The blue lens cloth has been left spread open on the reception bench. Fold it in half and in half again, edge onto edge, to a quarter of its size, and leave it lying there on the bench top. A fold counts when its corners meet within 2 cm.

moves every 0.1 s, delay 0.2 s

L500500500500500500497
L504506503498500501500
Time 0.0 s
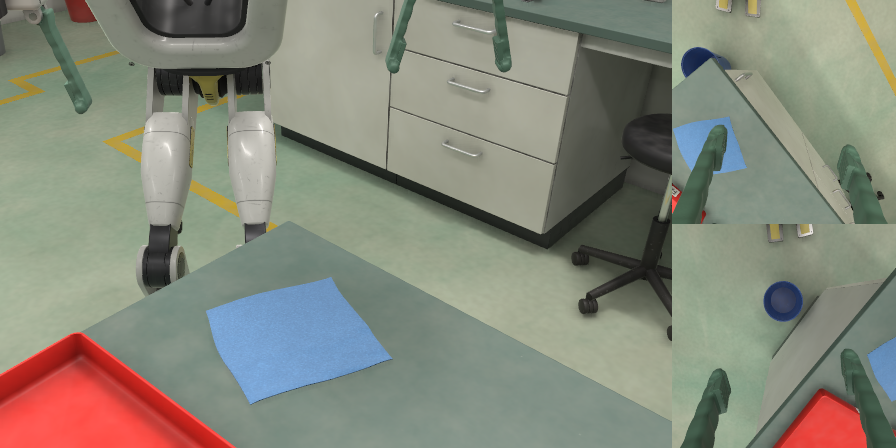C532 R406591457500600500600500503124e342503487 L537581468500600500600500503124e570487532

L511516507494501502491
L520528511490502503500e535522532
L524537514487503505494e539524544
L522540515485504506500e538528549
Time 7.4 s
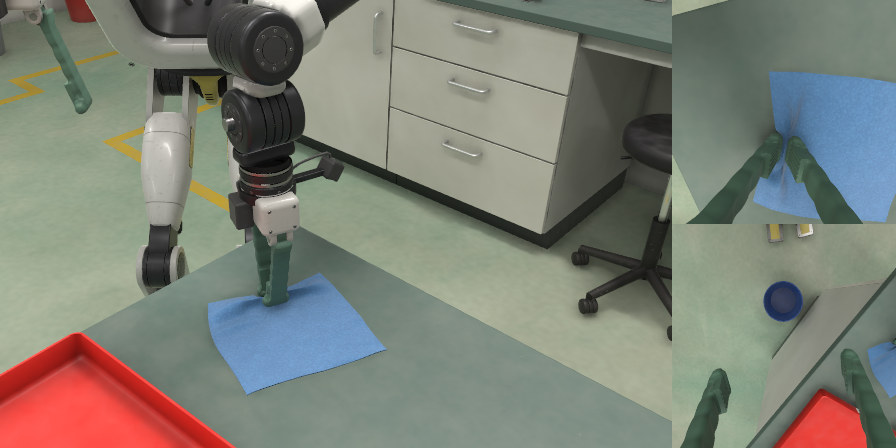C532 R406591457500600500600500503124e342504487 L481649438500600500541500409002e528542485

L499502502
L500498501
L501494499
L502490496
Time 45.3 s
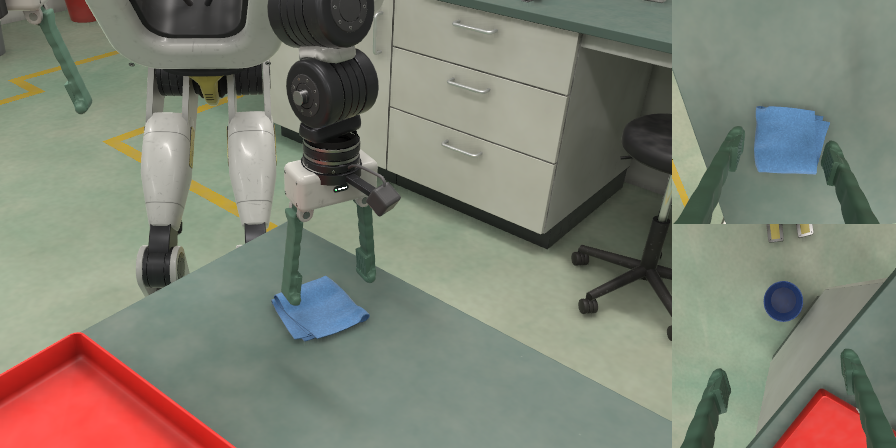C532 R406591457500600500600500503124e342504487 L500638428501600500411501455089e537533488

L500503496
hold
hold
L500501500500500500497
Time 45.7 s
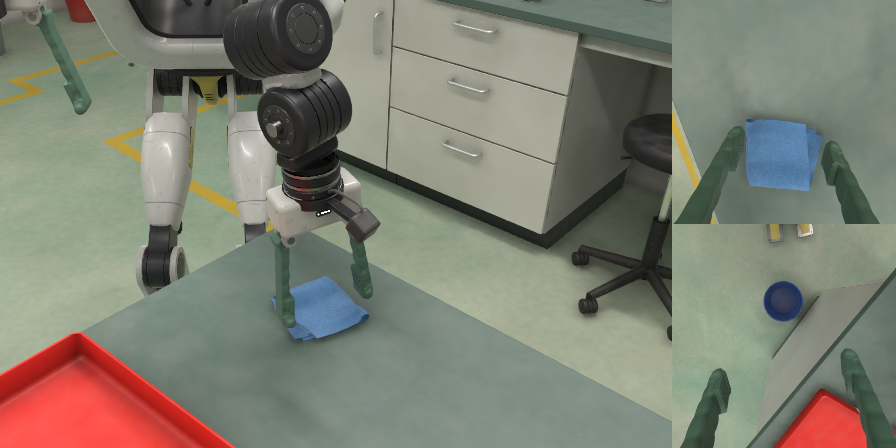C532 R406591457500600500600500503124e342504487 L499641424508600504410509457089e520537483

L499502500
L500504501
L500506501500501500500
L500506501
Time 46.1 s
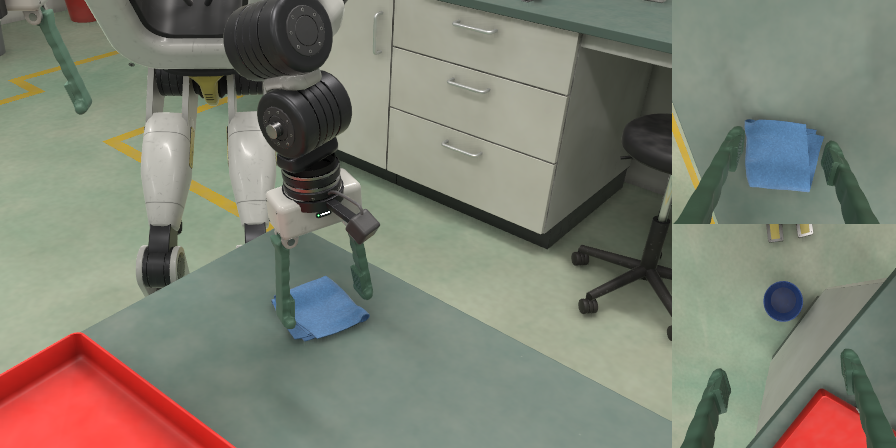C532 R406591457500600500600500503124e342504487 L499641424508600504410509457086e520537483

L500506501
L500506501
L500506501
L500506500
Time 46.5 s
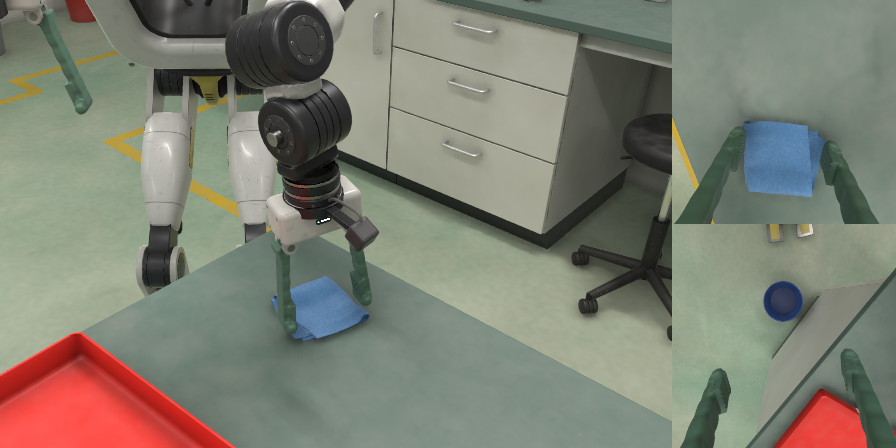C532 R406591457500600500600500503124e342504487 L499644425508600504410509458086e520538483

L500506500
L500506500
L500505500
L500505500
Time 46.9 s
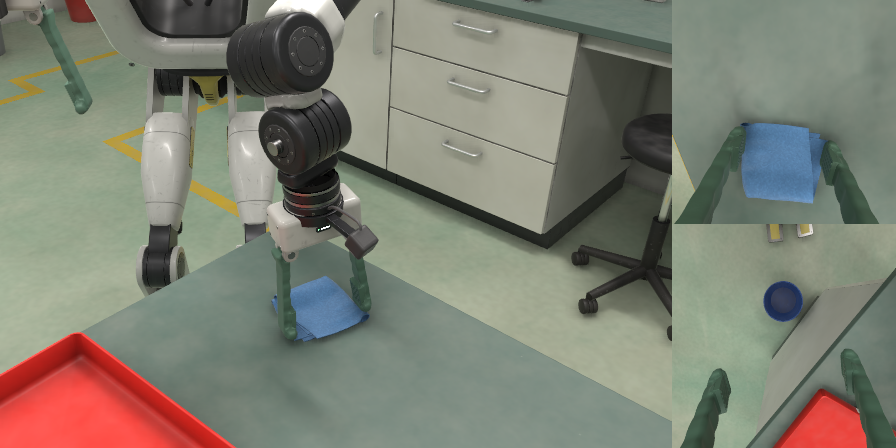C532 R406591457500600500600500503124e342504487 L499646425508600504410509458086e520540483

L500500500
hold
hold
hold
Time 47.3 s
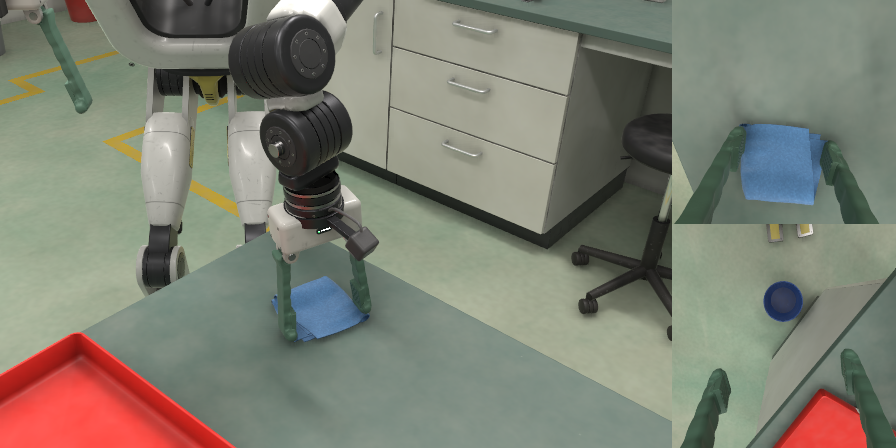C532 R406591458500600500600500503124e342504487 L499647425508600503410508458086e520541483

hold
hold
hold
L499501499500500499496
L497501499
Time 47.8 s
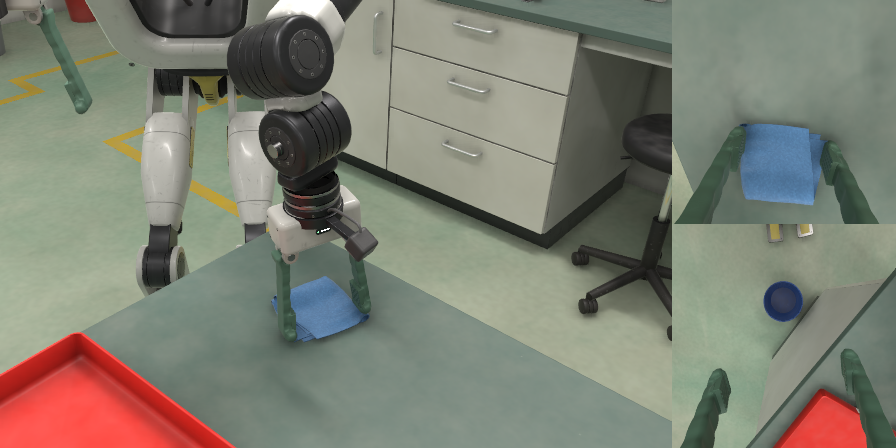C532 R406591457500600500600500503124e342504487 L499647425508600504410509458086e520541483

L496501498500500499492
L496501498
L495501498501500499496
L495501498
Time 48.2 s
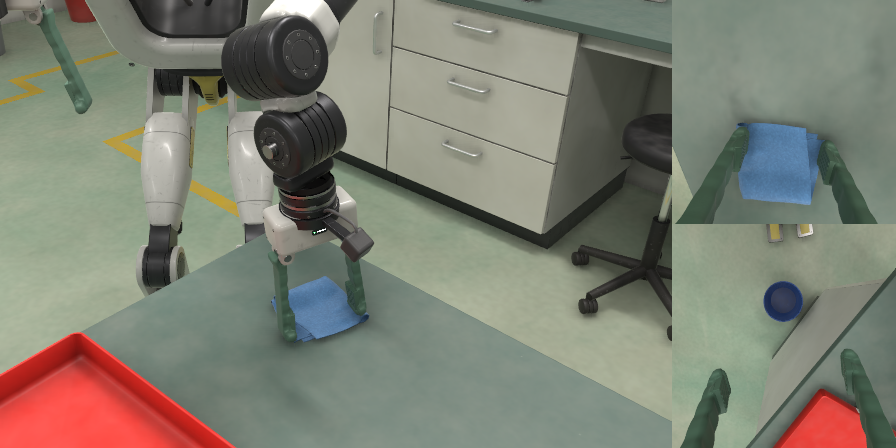C532 R406591457500600500600500503124e342504487 L498647424508600503410509458079e518541483

L495501498
L496501499
L498501499
hold
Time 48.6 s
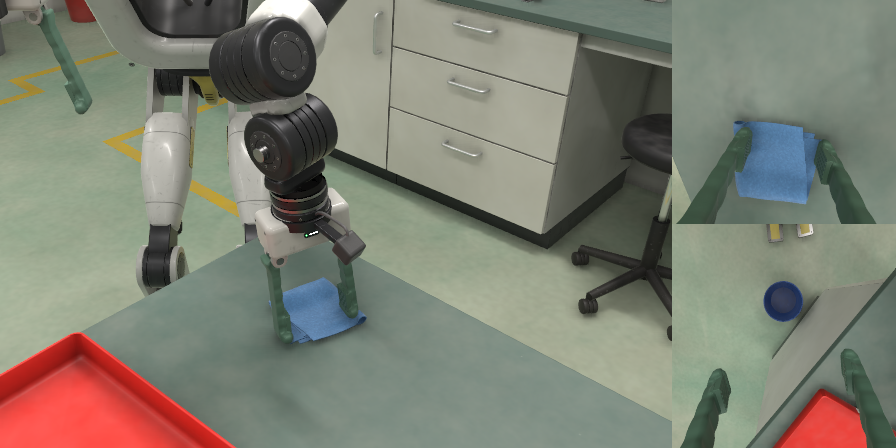C532 R406591457500600500600500503124e342504487 L496647423509599504410510458072e514542482

hold
hold
L502500501500500499511
L504500502501501498522
L506501502
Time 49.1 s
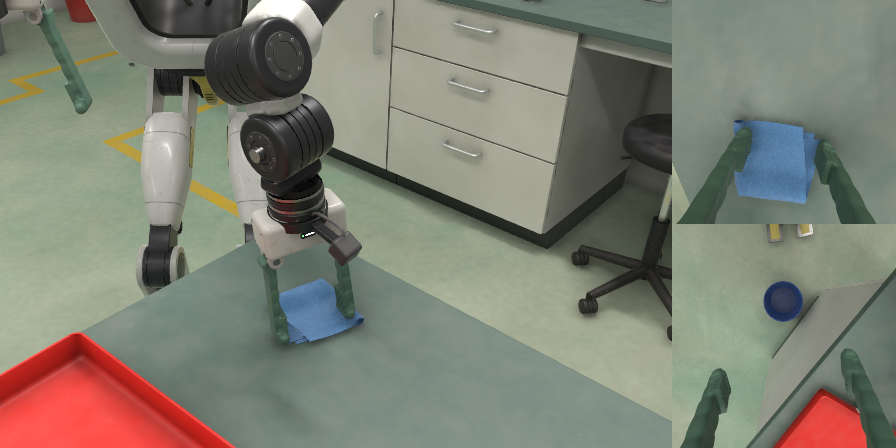C532 R406591457500600500600500503124e342504487 L495647423509599504410510458072e513542482

L505502502500500501500
L504504502498500504500
L502504501498500505496
L500503500499500503500
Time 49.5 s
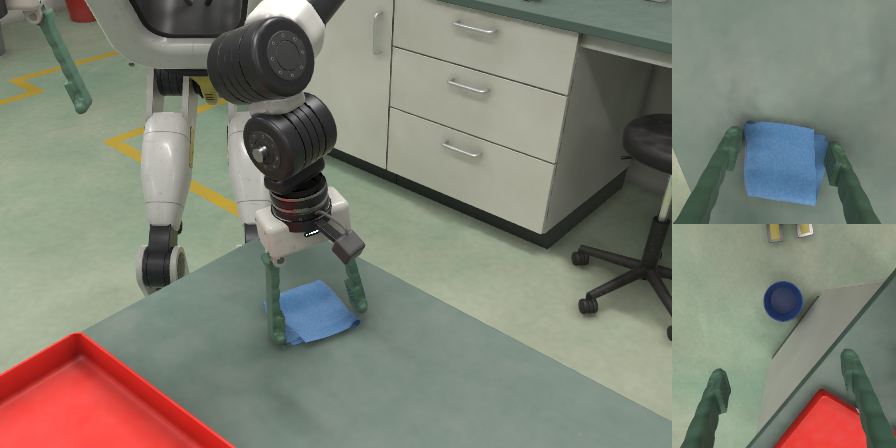C532 R406591458500600500600500503124e342504487 L497647424510599504410511459095e515542482

L497502499500500501492
L495501498
L495501498500500499496
L496501498
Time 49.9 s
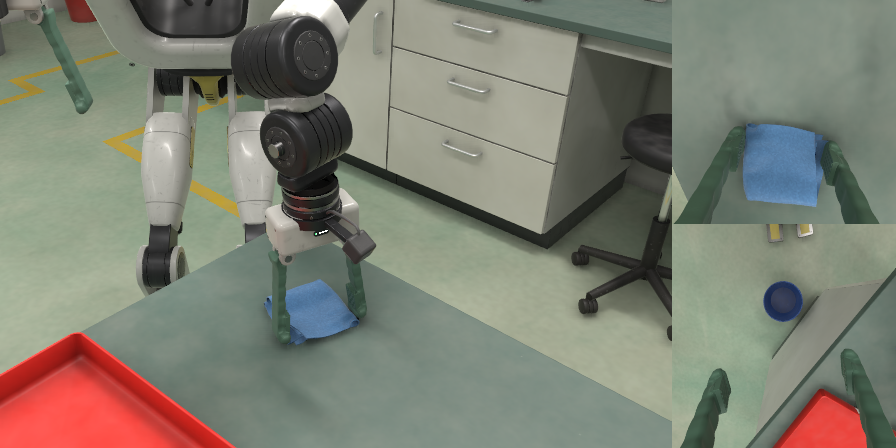C532 R407591458500600500600500503124e342504487 L497647424505600502409505458086e521541483

L496501498500500499496
L496501498
L496501499
L497502499
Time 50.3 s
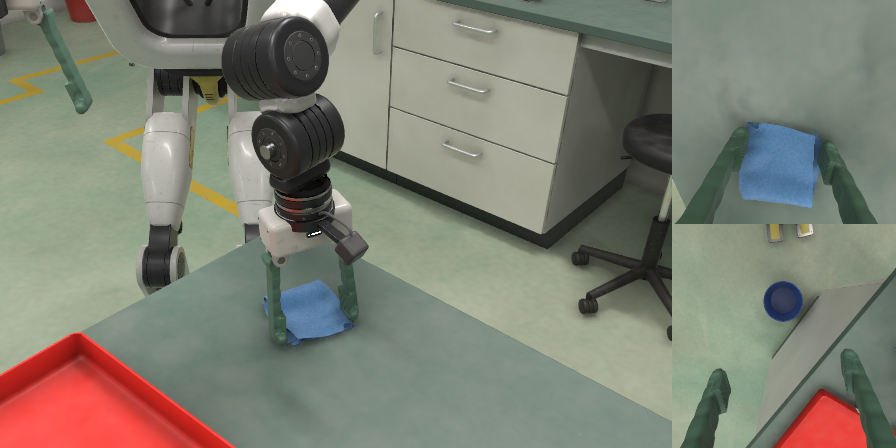C532 R407591458500600500600500503124e342504487 L495647423505600502409506458078e518542483

hold
hold
hold
hold
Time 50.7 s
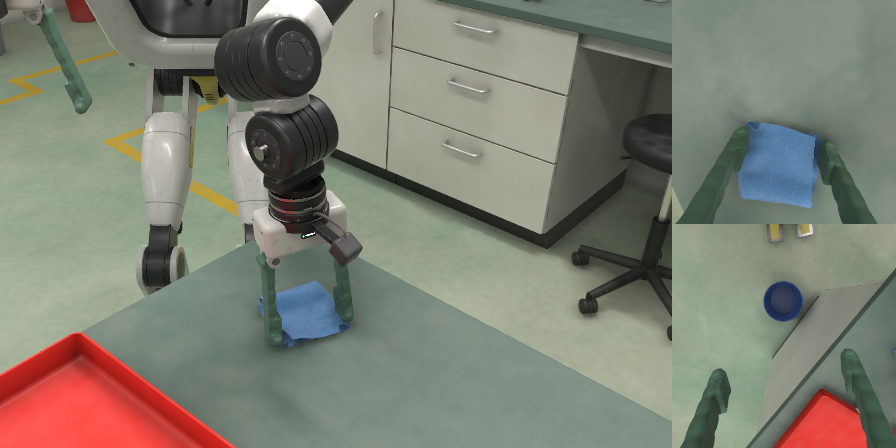C532 R406591458500600500600500503124e342504487 L494647422505600502409506458078e516542483

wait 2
L499501500502500499500
hold
L499501500502499498500
hold
L499501500501500498500
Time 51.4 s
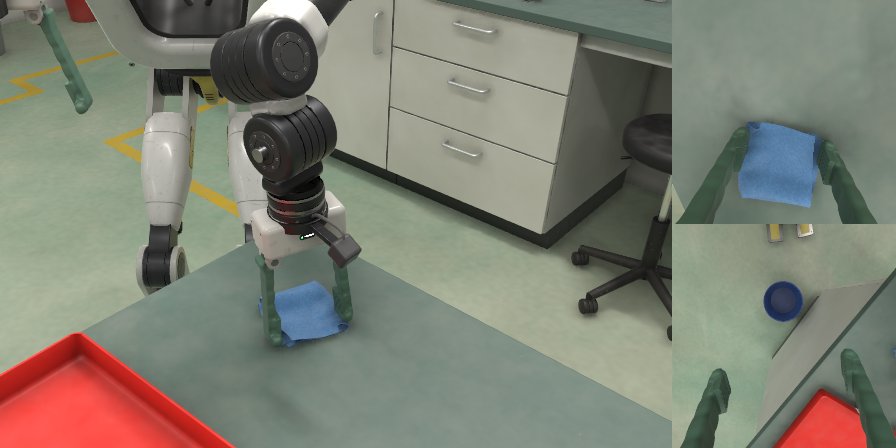C532 R406591457500600500600500503124e342504487 L494647422506600503409507458078e514542482

L500501500501500498500
L499501500501500497500
L500501500501500497500
L500501500501501497500
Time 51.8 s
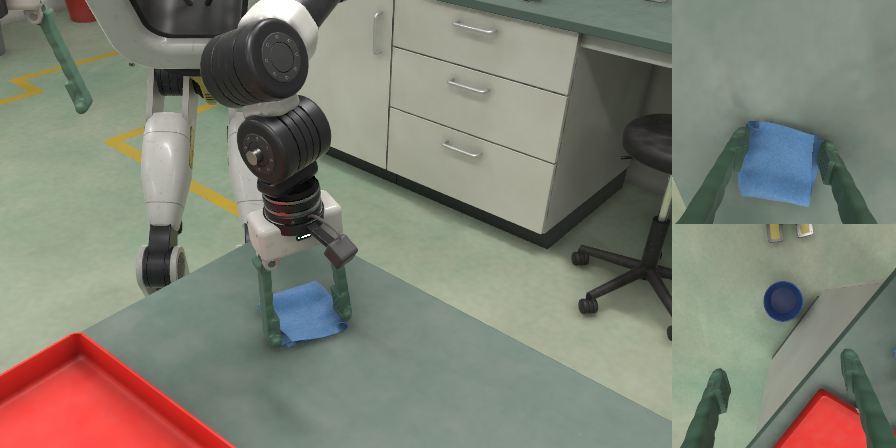C532 R407591458500600500600500503124e342504487 L493647422508600505410509458078e510543482

L500501500501500497500
L500501500502500496500
L499501500502500496500
L499501500502500497500
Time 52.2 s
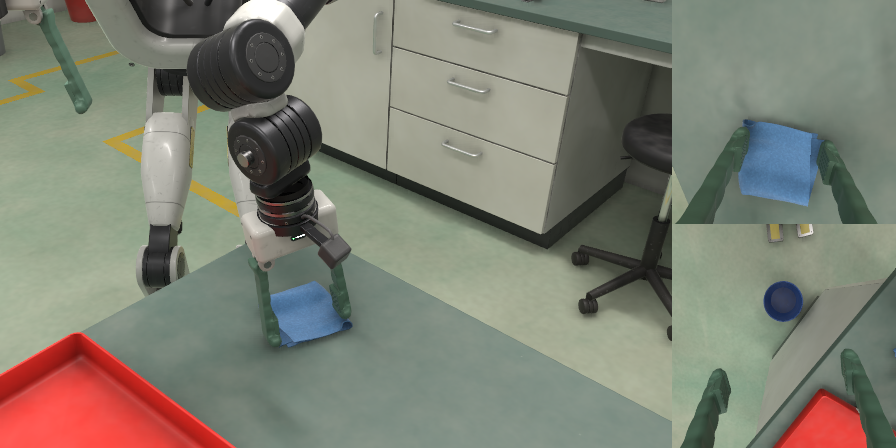C532 R406591458500600500600500503124e342504487 L493647422511599505410512458078e506544482

hold
hold
hold
L504503502499500500513
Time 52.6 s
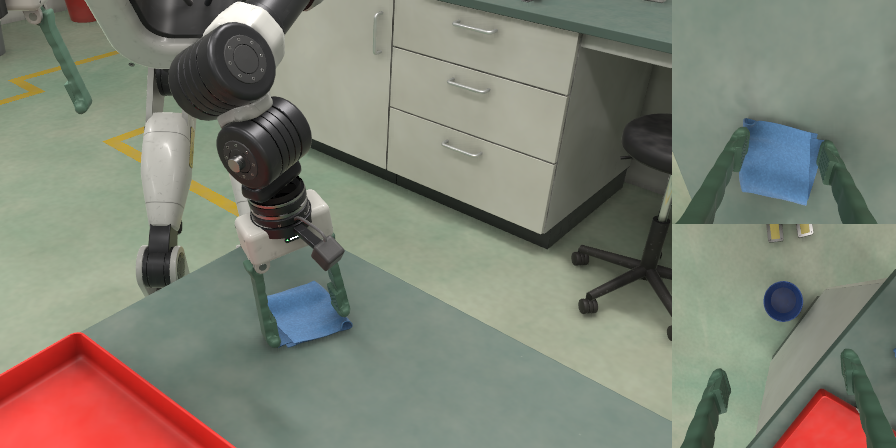C532 R406591457500600500600500503124e342504487 L493646422515599508411517458078e499546482

L506503503498500501500
hold
L502503501499500502500
L500504501499500502500
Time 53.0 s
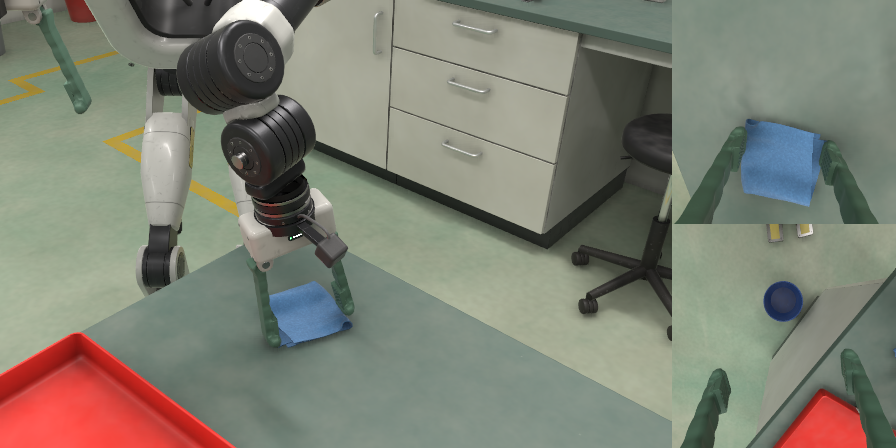C532 R406591458500600500600500503124e342504487 L494646423514599506410515458089e505544482

L501504501499500503500
L501504501499500503500
L501504501499500503500
L501504500499500503500
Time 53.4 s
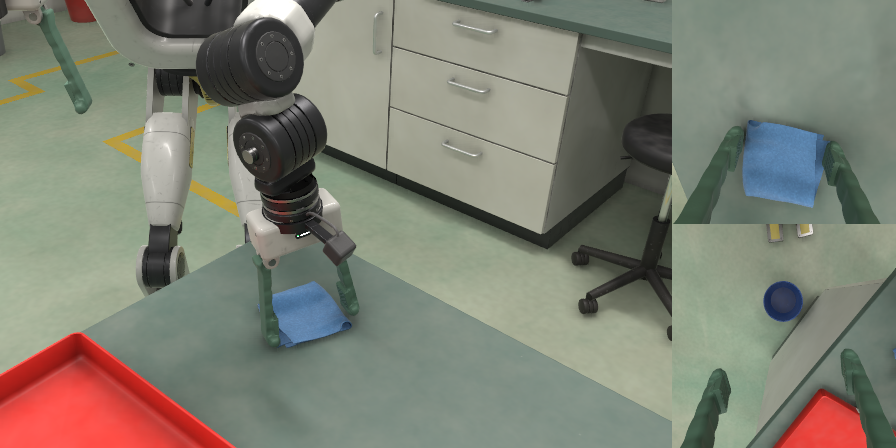C532 R406591457500600500600500503124e342504487 L495647423510599504410511458091e512543482

L500503500500500502496
L499503500
L497502499500500499492
L496502498
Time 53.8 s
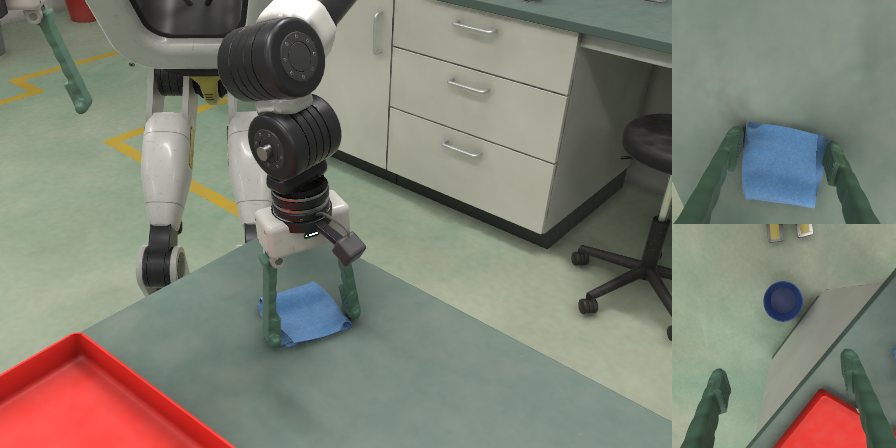C532 R406591458500600500600500503124e342504487 L495647423505600502410506458091e517542483

L495502498500500499487
L495502498
L495502498501500499485
L497502499
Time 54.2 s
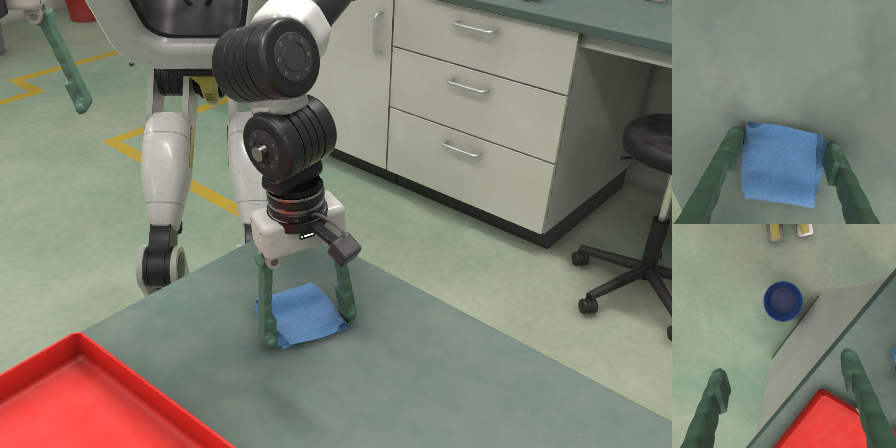C532 R406591458500600500600500503124e342504487 L493647422506600502410506458089e515543483

L496502499
hold
hold
hold
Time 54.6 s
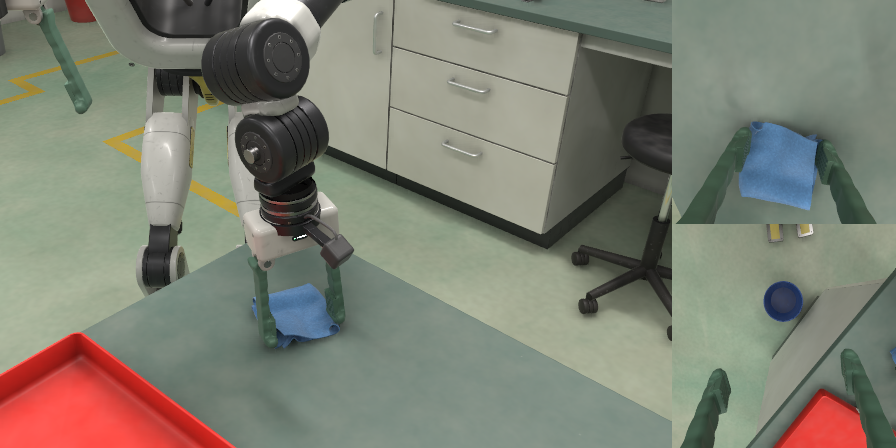C532 R406591458500600500600500503124e342504487 L492647421506600502410507458074e512543482

L499502499501501499500
L499502499501501498500
L499502500501500498500
L500502500501500498500
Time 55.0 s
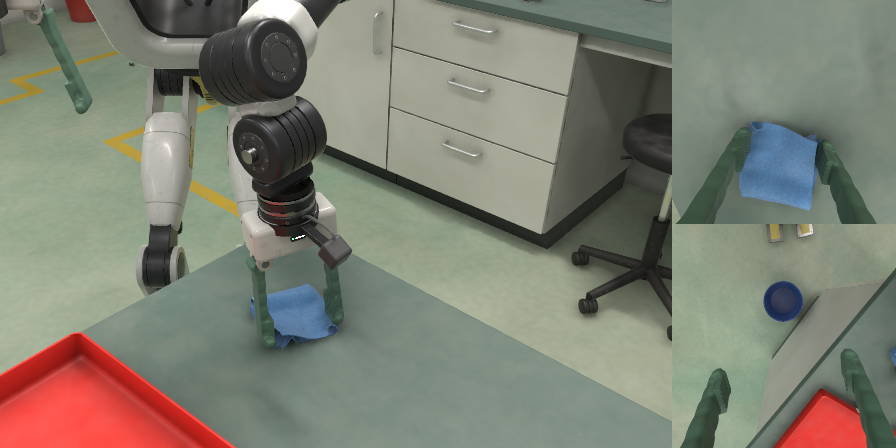C532 R406591458500600500600500503124e342504487 L491647421506600503410507458074e511543482

L500502500501500497500
L499501500501500497500
hold
L499502500502500498500
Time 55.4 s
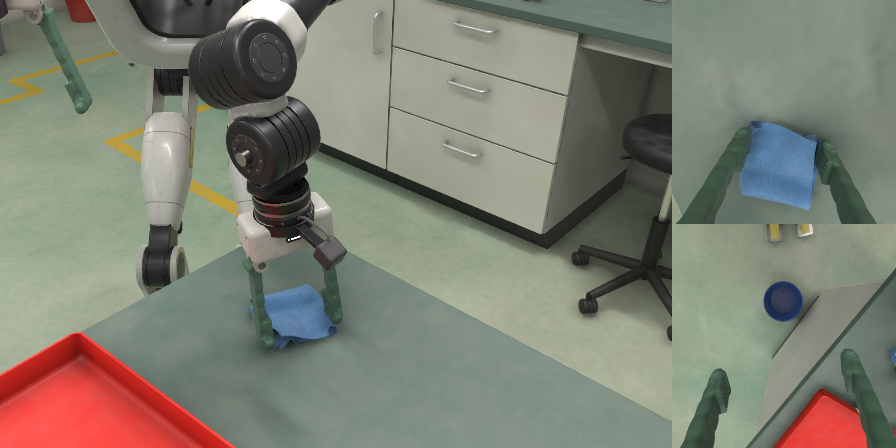C532 R406591458500600500600500503124e342504487 L491647421509600504410509458074e507544482

L500502500502500497500
L499502500501500497500
L500502500501500497500
L500502500502500497500
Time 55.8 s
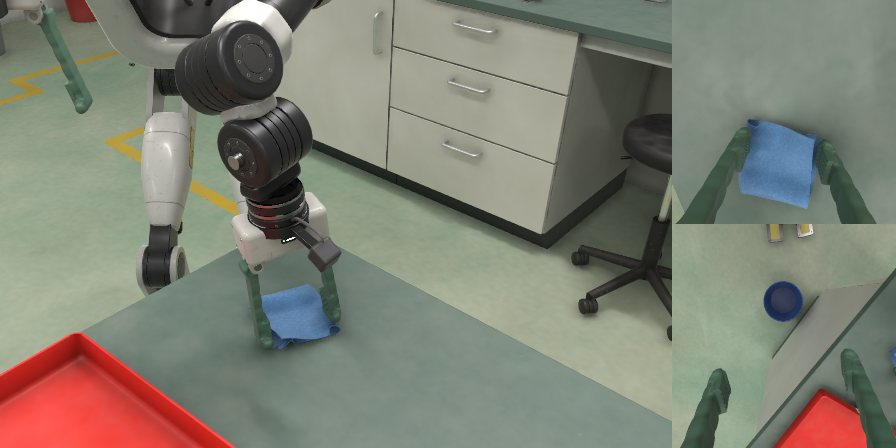C532 R407591458500600500600500503124e342504487 L491647421511599505410512458074e501545482

L500502500502500497500
L499502501501500496500
L499502501501500496500e484503502
L500502501501500497500
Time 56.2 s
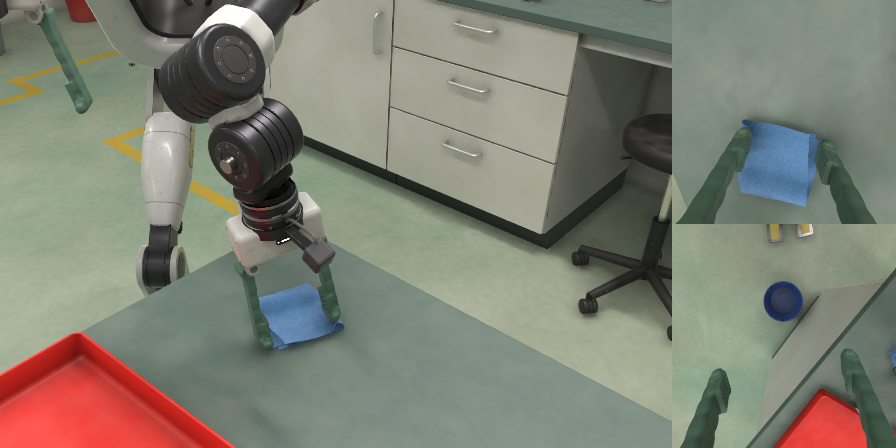C532 R406591458500600500600500503124e342504487 L490646421514599507410516459074e494548483

L500502501
L500502501501500499500
hold
hold
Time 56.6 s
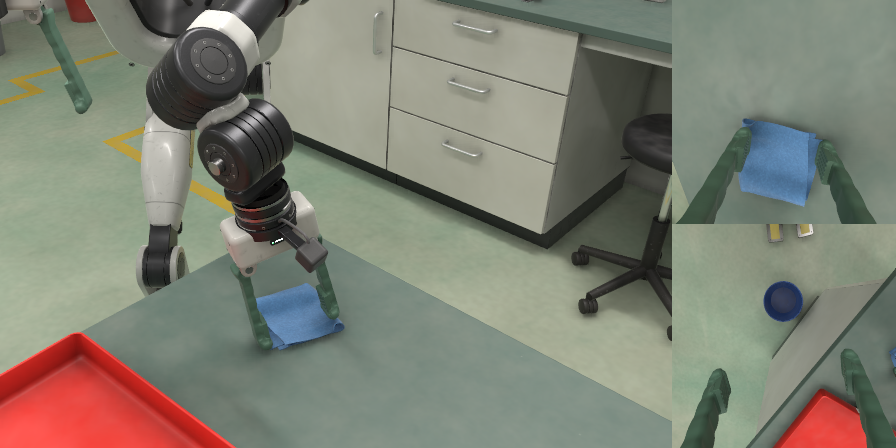C532 R406591458500600500600500503124e342504487 L490646421517598508411519459074e490548484

L503504502500500500508
L504504502499500502500
L504504502499500503500
L503504502499500503500
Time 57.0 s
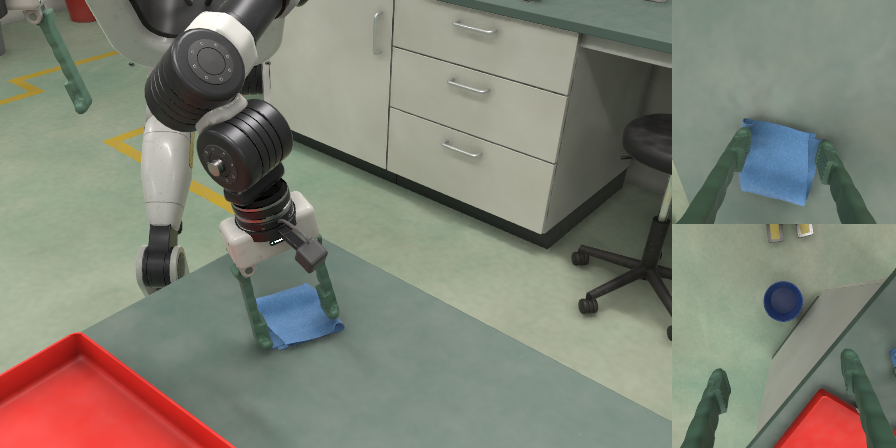C532 R406591458500600500600500503124e342504487 L490646421517598508411519459074e491548484

L501505501499500503500
L500505501499500503500
L500505501499500503500
L500504501499500503500
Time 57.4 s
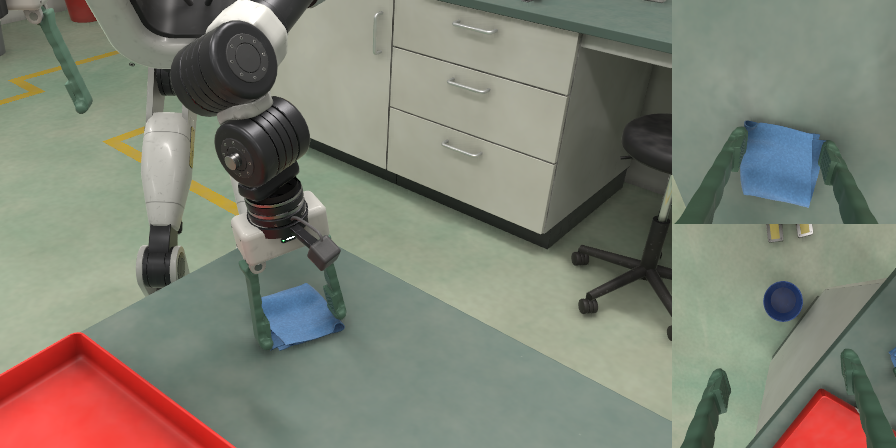C532 R407591458500600500600500503124e342504487 L491646421512599505410513458082e502544482

L501504501499500503500
L500504500500500502496
L499503500
L497502500500500499493
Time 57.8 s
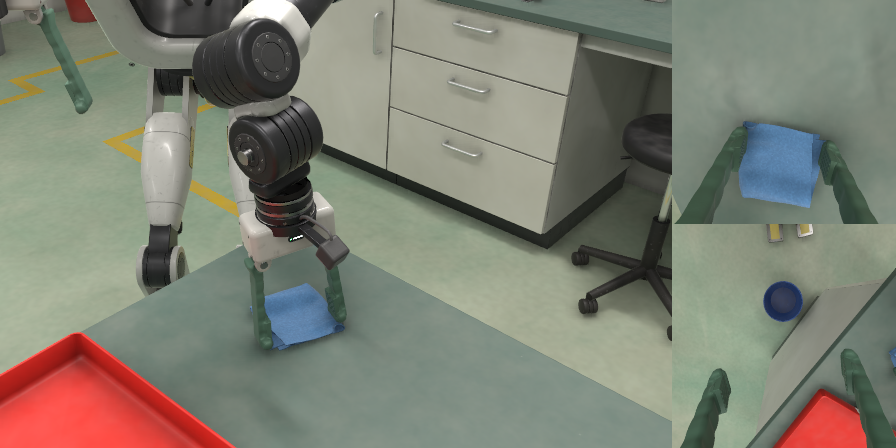C532 R407591458500600500600500503124e342504487 L491647421507600503410508458082e510543482

L497502499
L497502499501500499497
L497502499
L497502499501500499497
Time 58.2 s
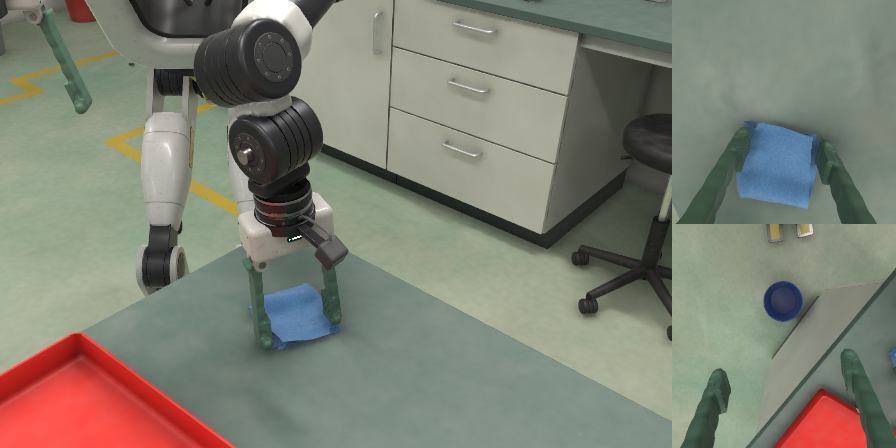C532 R406591457500600500600500503124e342504487 L490647421507600503410507458075e510543482

L496502498
L496502498
hold
hold
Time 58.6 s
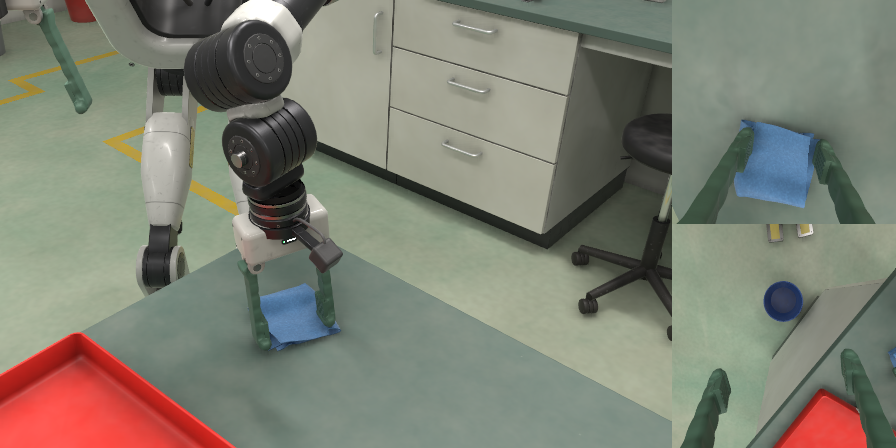C532 R406591458500600500600500503124e342504487 L489647420507600504410508458069e505544482

hold
L498503500500500499495
L496503499500500499490
L495503498
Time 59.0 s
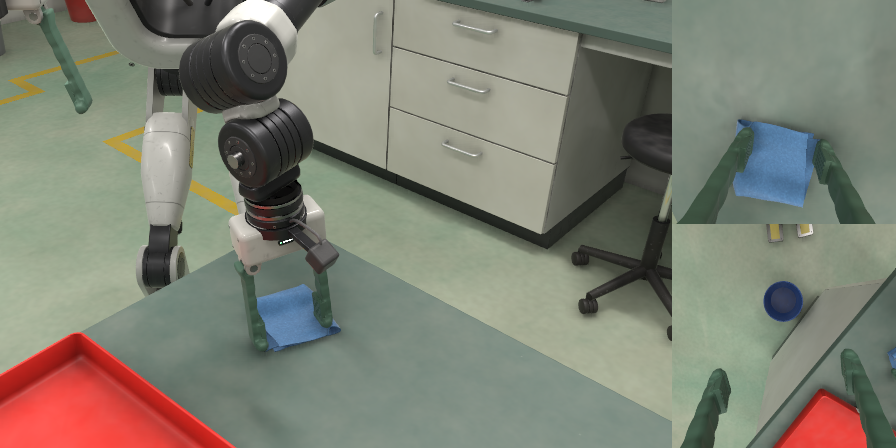C532 R406591458500600500600500503124e342504487 L488647420507600503410508458069e504544482

L495503498500501499490
L495503498501500498493
L495503498501500498490
L495503498
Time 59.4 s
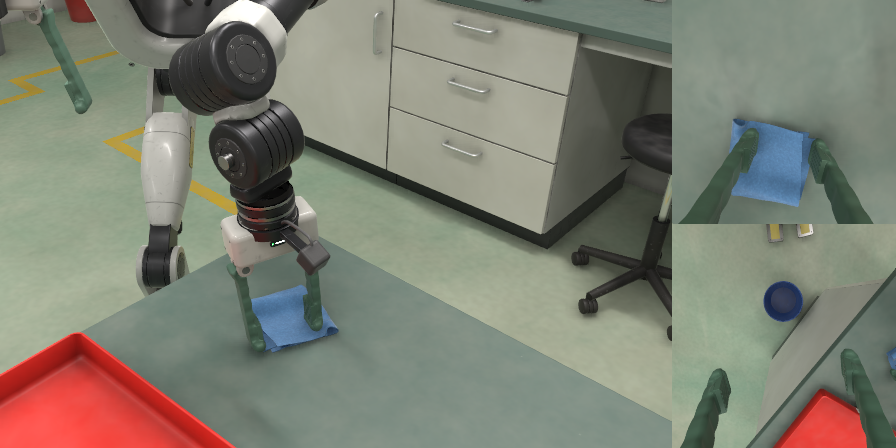C532 R406591458500600500600500503124e342504487 L487647419508600503410508458058e501545482

L496502499
L497502499
hold
hold
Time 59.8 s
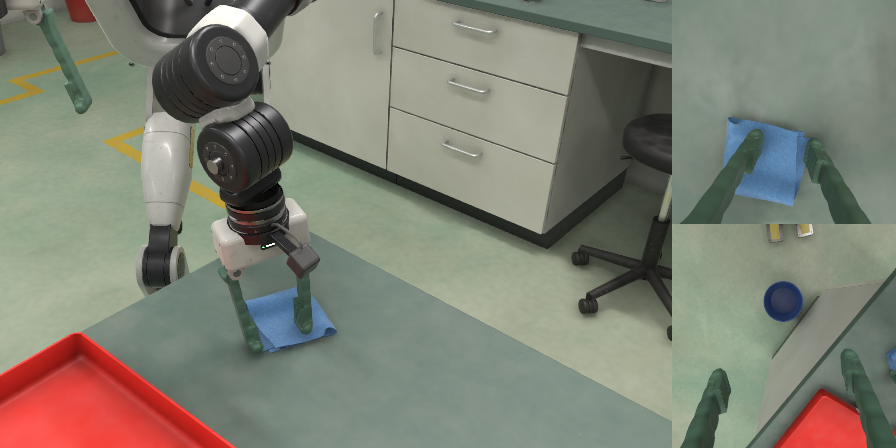C532 R406591458500600500600500503124e342504487 L484647418509600504410510458048e494548483

hold
L499497501
L499492501
L500486500
L500483500500501500504
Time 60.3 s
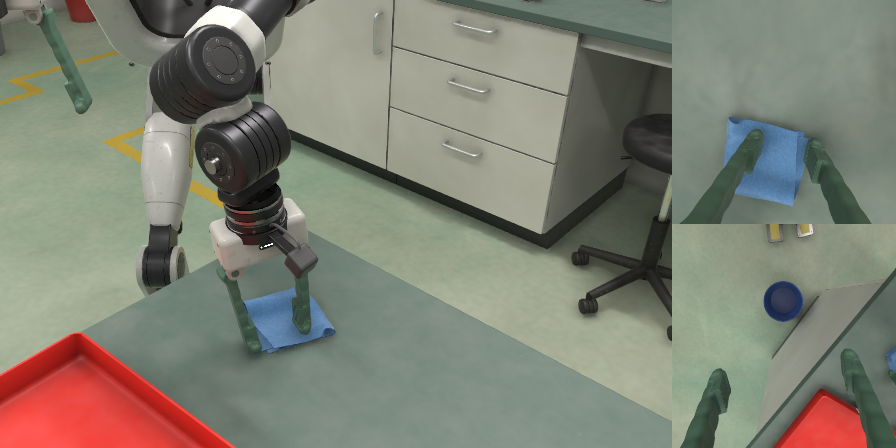C532 R406591457500600500600500503124e342504487 L484647418509600504410510458048e494548483

L499485500501508501500
L498489500501515501500
L497494501501518502500
L496497501501518502500
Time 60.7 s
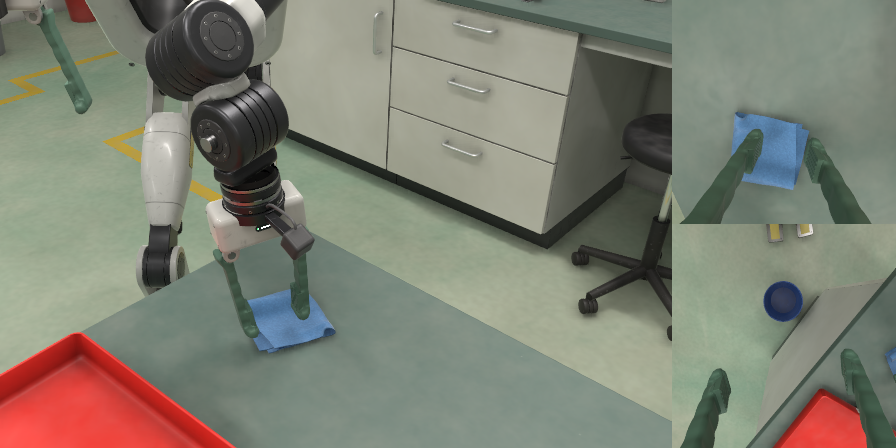C532 R406591457500600500600500503124e342504487 L484641418509600504408510463049e495543483

L496499501501518502500
L496499502501518502500
L497499501501518502500
L497500501501519502500
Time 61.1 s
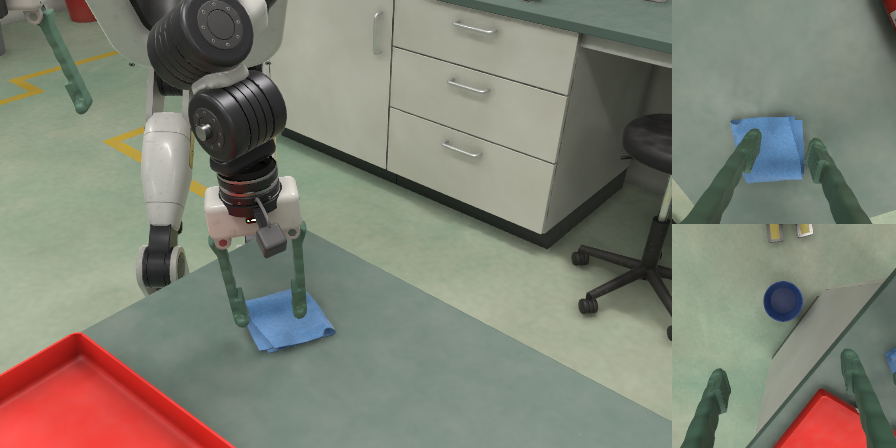C532 R407591457500600500600500503124e342504487 L482639418508600503401508489052e499539482

L496500501501519502500
L497499501501518502500
L496499501501518503500
L497499501501518502500
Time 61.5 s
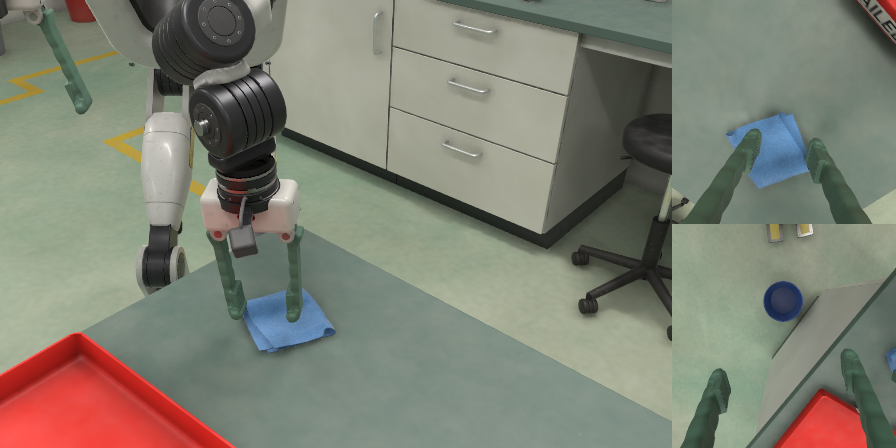C532 R406591457500600500600500503124e342504487 L481639419506600503402505517052e501536482

L497500501501518502500e501502499
L496501501501518502500
L497501501501518502500
L496500500501519502500
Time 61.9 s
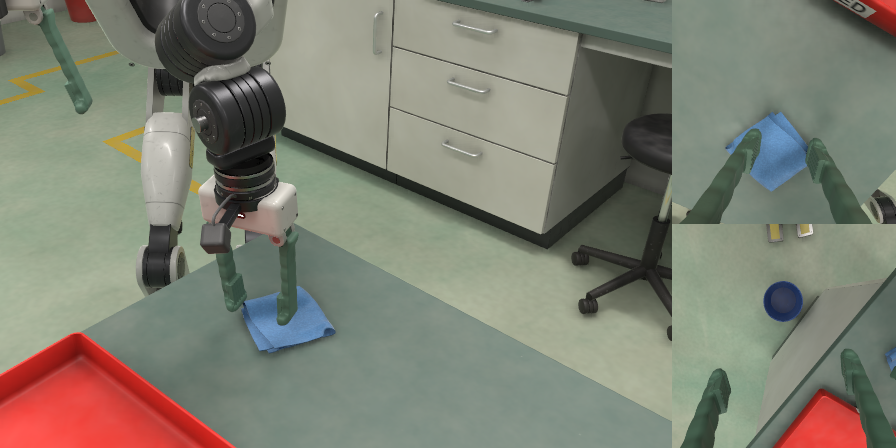C532 R406591457500600500600500503124e342504487 L479638419503600503410502543052e502535482

L497500501501518502500e499503499
L496501501501518502500
L497502501501518502500
L497501501501518502500e498503500
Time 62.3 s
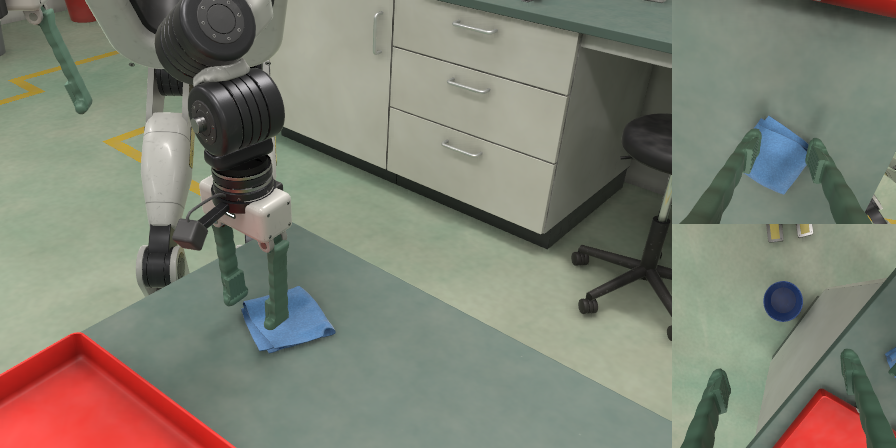C532 R406591457500600500600500503124e342504487 L478639420501600504425498566052e501535482

L496501501501518502500
L496501501501519502500
L496501501501519502500e495503500
L497501501501517502500e495506499
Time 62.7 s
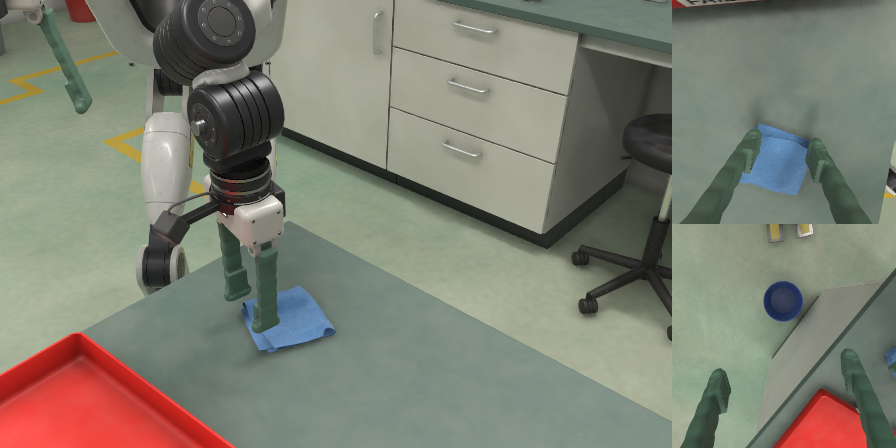C532 R406591457500600500600500503124e342504487 L476639420499600505445495584052e500536482

L498501501501510501500
hold
hold
L500500500500500500540
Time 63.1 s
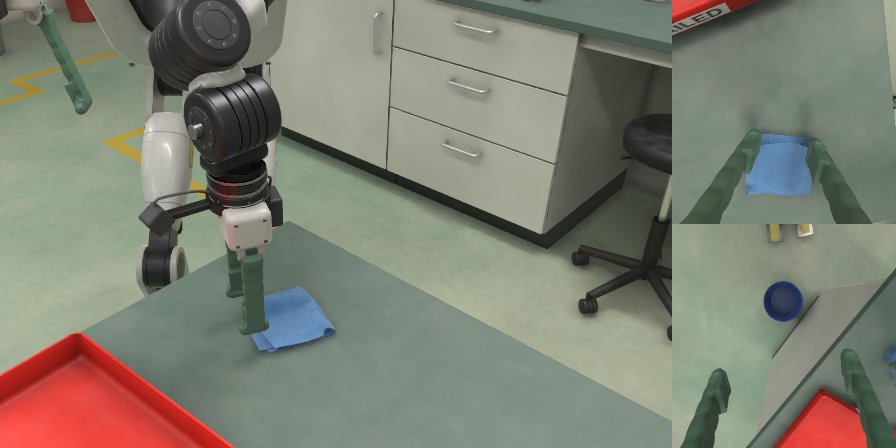C532 R406591457500600500600500503124e342504487 L475640420498600507466493594052e498537482

L500500500500500500540
L500501500500500500540
L500500500500500500540
L500500500500500500538
hold
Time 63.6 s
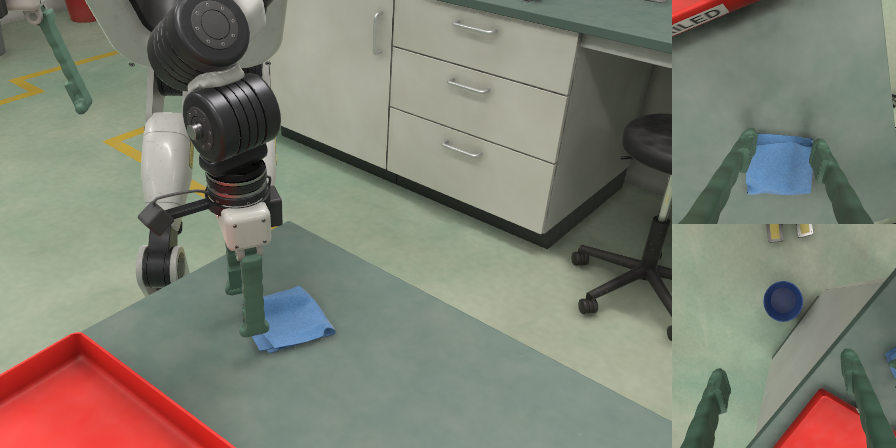C532 R406591457500600500600500503124e342504487 L475640420499600507467493594067e498537483

hold
hold
hold
hold
